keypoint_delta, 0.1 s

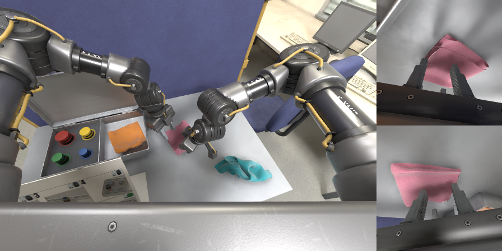R -14 544 280, -36 89 26, -55 2 -84, 46. L -85 543 328, 24 96 -13, 56 -3 83, 44. Base. Head 0 56. Camera 600, 0 83 56, 100 0 0

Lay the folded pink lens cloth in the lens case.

R482502492521500506504501520 L500503514502500485487500497 B500500500
